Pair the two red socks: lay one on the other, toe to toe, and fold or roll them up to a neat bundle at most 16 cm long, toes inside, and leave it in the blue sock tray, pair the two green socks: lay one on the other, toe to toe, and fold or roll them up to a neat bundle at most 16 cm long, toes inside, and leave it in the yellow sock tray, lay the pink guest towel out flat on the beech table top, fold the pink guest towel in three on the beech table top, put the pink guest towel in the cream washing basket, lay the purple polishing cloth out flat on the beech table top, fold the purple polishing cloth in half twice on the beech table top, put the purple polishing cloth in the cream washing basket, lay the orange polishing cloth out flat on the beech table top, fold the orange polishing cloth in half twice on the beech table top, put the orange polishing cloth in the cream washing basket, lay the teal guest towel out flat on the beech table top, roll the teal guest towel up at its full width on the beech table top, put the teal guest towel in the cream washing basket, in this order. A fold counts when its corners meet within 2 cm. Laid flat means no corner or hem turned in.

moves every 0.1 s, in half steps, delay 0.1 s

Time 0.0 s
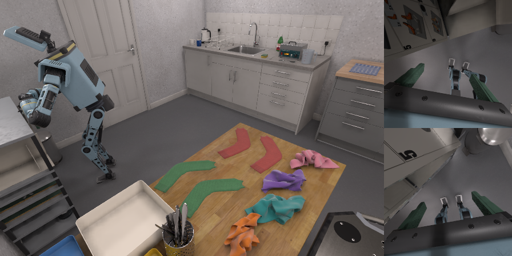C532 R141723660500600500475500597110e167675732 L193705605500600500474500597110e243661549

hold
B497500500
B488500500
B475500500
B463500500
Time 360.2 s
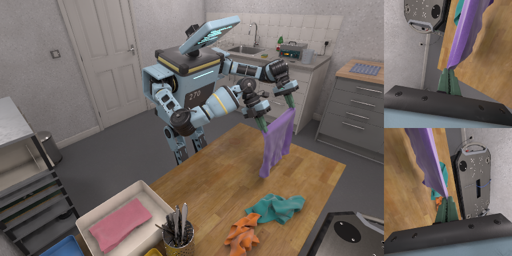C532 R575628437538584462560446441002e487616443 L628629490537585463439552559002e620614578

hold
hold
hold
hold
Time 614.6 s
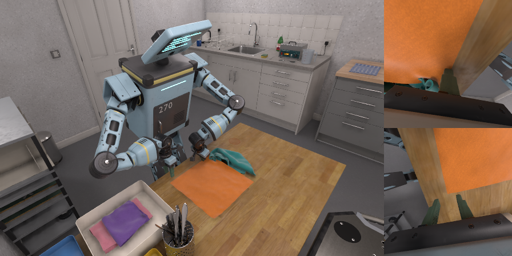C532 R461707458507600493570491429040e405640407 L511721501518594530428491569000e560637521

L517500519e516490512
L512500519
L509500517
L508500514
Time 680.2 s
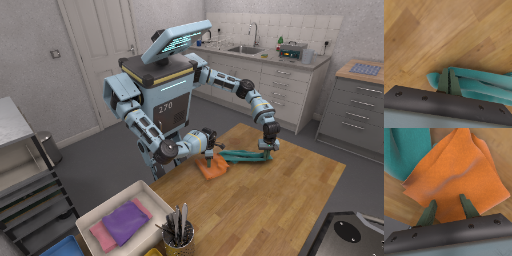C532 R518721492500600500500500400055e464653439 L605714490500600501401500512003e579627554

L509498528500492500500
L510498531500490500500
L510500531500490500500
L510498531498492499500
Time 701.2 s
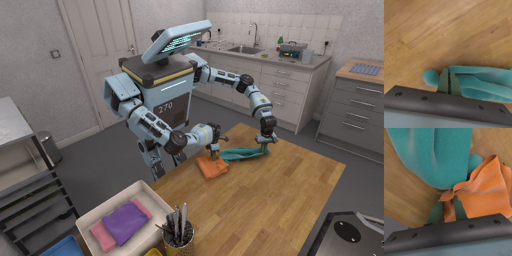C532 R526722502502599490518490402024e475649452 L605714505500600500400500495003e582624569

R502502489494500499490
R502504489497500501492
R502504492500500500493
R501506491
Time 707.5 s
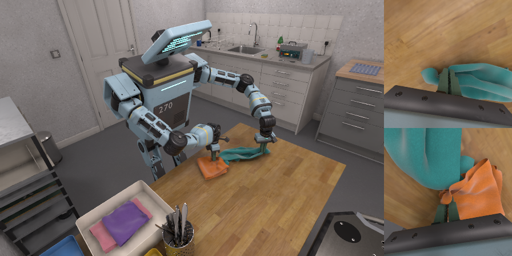C532 R527720499502599488519487403005e474648450 L604713505500600500400500493003e582623570

R496468495502494501500 L480482498500496500500
R495466493502494501500 L479480500500496500500
R494464490502494501500 L479480500500496500500
R495462488502494501500 L478478499
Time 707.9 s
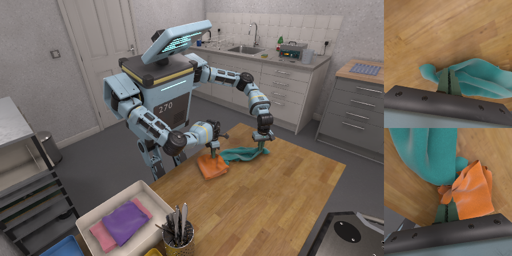C532 R525712497503599489524489404003e474645446 L599708504501600500400501490003e582622572

R492460486502494501500e501478475 L475478499502496501500
R491458488502494501500 L475476499
R489456487503494502500 L475472499500496500500
R488454484503494502500 L474470501500496500500
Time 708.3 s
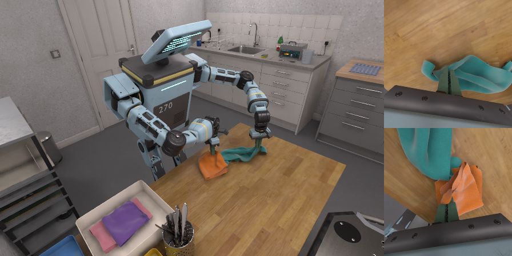C532 R524704494503600491528490405003e474641440 L594703504501600501401501488003e583620574

R488454484502494501500 L473472503
R487454483502494501500 L473472503499496502500
R485454482502494501500 L472470500
R483454481501494503500 L470468499500496500500
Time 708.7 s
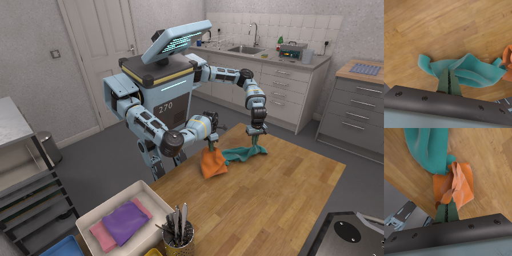C532 R521695491503600492532492406003e472637434 L589697505501600500401501485003e583617577

R482454483501494503500 L471468502502496501500
R479454484502494501500 L472470505502496501500
R478454483502494501500e489474471 L473470503500496500500e501484505
R478456483502494501500 L472472500500496500500
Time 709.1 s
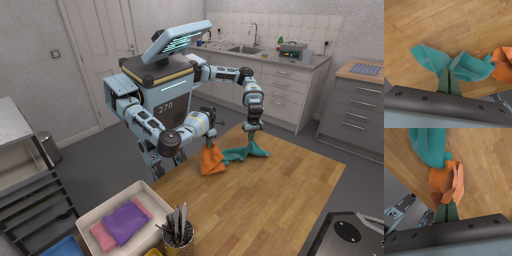C532 R517684487502600494537493407003e470633429 L582690505500600500402501482003e583615579

R478458483503494502500 L471472502
R477460484503494502500 L474472501500496500500
R477460484502494501500 L476472502
R476464486502494501500 L476474502502496501500
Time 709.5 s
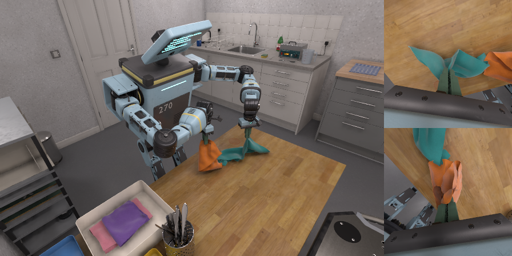C532 R512674483502600496541495409003e467628423 L577684505501600500402501480003e583612580

R477466487502494501500e488464477 L476476502
R477466487501494503500e491450476 L476478502500496500500
R476468489501494503500 L477478503
R477472491502494501500 L477480503500496500500
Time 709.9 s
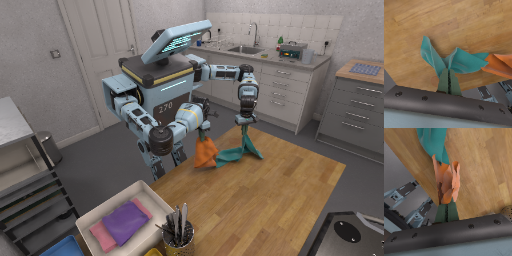C532 R508667480502600496544496410003e465620418 L572679506501600500403501478003e584610580

R480474491502494501500 L480482502
R483476490502494501500 L481482501500496500500
R483482493503494502500 L484486500
R486484496 L486488501501496503500
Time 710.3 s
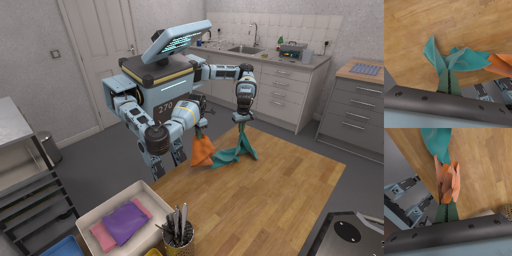C532 R503661478501600498548498413003e462617415 L567674506501600500403501475003e584609580

R492490498502496501500
hold
L500500500
hold
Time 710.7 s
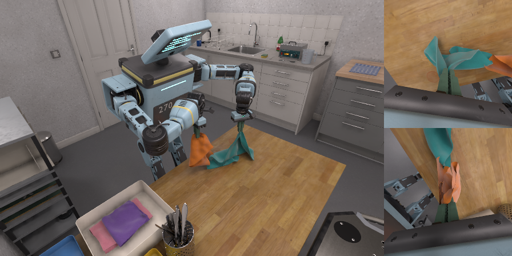C532 R501660478500600499550499414003e460617414 L566673506500600501404500473003e584609580

hold
hold
hold
hold
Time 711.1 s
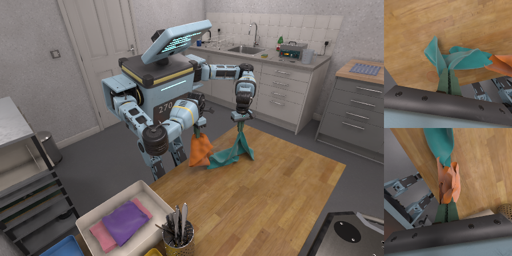C532 R501660478500600499550499414003e460617414 L566673506500600501404500473003e584609580

hold
hold
hold
L500500500499500497500
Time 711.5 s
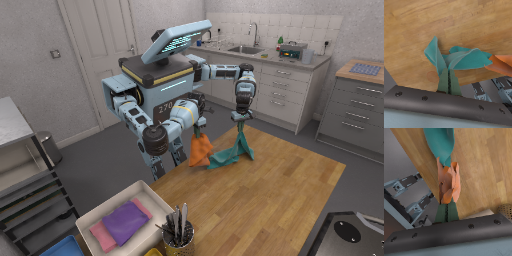C532 R501660478500600499550499414003e460617414 L566673506500600501404500473003e584609580

hold
L500500500500500500500
hold
hold
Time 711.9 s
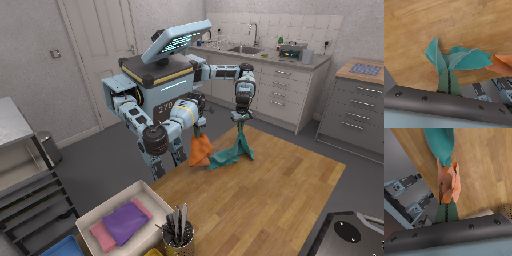C532 R501660478500600499550499414003e460617414 L566673506501600500404501474003e584609580

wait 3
R498500499 L501502503
R498502496 L502508508499498502500
R496504495501500498500 L507514516499494502500
R496504495502500497500 L511522520498494503500
R494504494502500497500 L512526523498494503500
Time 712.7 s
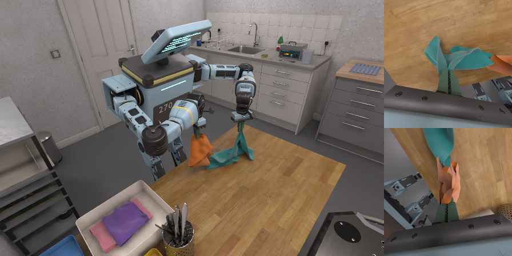C532 R501660477500600499550499414003e459617413 L566674507500600500404500473003e583609582

R492506493 L513532526496492502500
R492506493501500498500 L513536526497492501500
R492506493502500497500 L514540529499494502500
R491506492 L516542528498494503500
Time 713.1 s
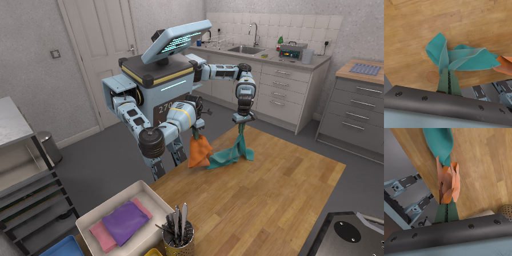C532 R499661476503600501550499413003e456618411 L569682513498600498406497467003e582612589

R491508492503500499500 L515546527498494503500
R491508492503500499500 L514548529497494501500e493504524
R489508491502500497500 L514550529497494501500
R489508491 L513550526498492503500
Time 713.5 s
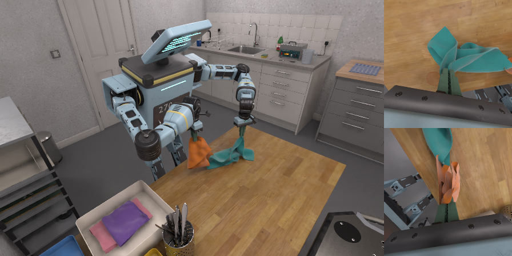C532 R497663474504600502550500413003e453619409 L572691519496600496407495463003e580613594

R490510490501500498500 L511550525498492503500
R490512490504498498500 L510552522498494503500
R490510490e476500489 L511552520496494502500
R490510490501500498500 L511550520496494502500
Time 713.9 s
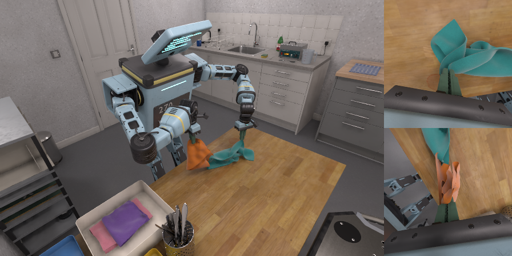C532 R495665472507600504550500414003e448621407 L575702525494600495409492458003e579616598

R490510490501500498500 L511548518499494502500
R489512491502500497500 L508546514499494502500
R491512492502500497500 L506542510496494502500
R490512494 L506538510496494502500
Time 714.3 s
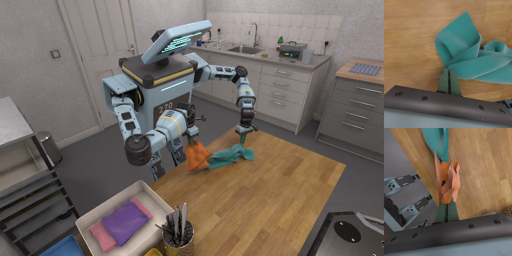C532 R493667470509600505550500413003e443622405 L577713528492599493411490455003e578619598

R490512494501500498500 L505532507498492503500
R492512493502500497500 L505526507499494502509
R492510493 L503516506505496496500
R492510493502500497500 L501506505510498490512
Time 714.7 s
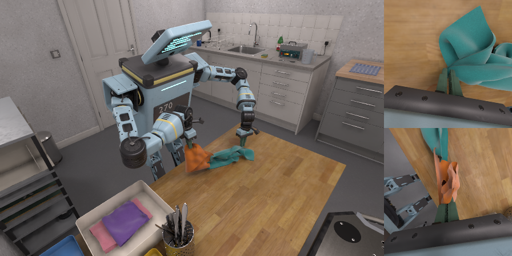C532 R491670469511599506550500413003e439624404 L578720530491599491414487451011e577622598

R494510494 L501502505514500487500
R494510494503500499500 L502500504512500486505
R496508495503500499500 L504492505508500491500e505492491
R496508495502500497500 L505482507504500498504
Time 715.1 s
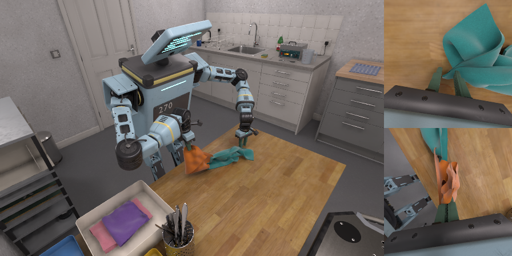C532 R490672467512599507550500413003e435625403 L579721531499600499414498449028e578623596

R496506495 L507476508
R495506497501498498500 L503478506
R498504499501498498500 L501486503
hold
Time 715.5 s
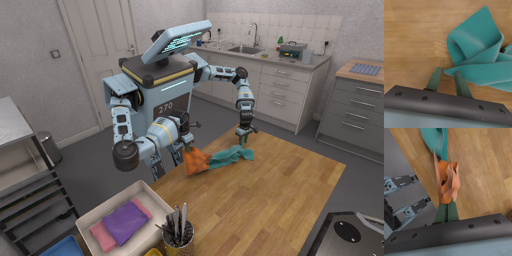C532 R489673466514599508550500413003e432626403 L579717532500600500414500449032e578620597

hold
hold
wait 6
L498486499494512499504
L496470500488524500500
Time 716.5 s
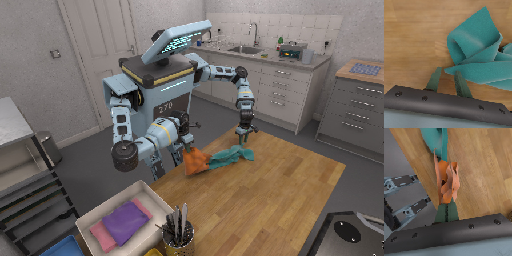C532 R489674466514599509550500414003e431626403 L579716533500600500414500449032e578620597

L490460497485528503500
L485458494485528503500
L480454491486528501500
L476452489486528501500
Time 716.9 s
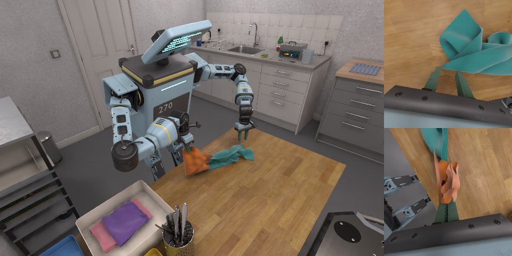C532 R489674466514599509550500414003e431626403 L578708532498600491406495467036e576616604

L470450487486528504500
L465450484486528504500
L458450480486528504500
L451452476485528503505
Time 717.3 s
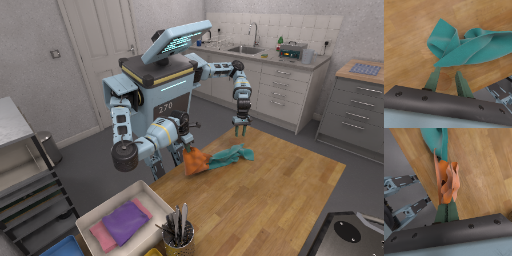C532 R489674466514599509550500414003e431626403 L572697529494598481401492488036e574612610

L446456473486528501500
L444460472487528502500
L444466470486528504500
L443468467485528503500
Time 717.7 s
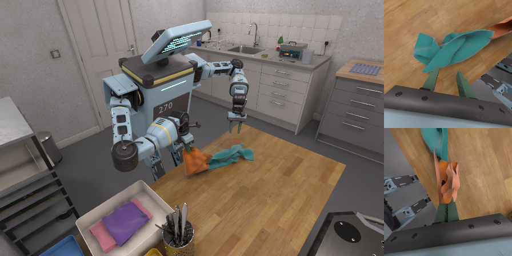C532 R489674466514599509550500414003e431626403 L560688524488595473401490510041e573610611

L441472466485528503500
L441476466485528503500e512500475
L443482463486528504500
L444486461485528503500
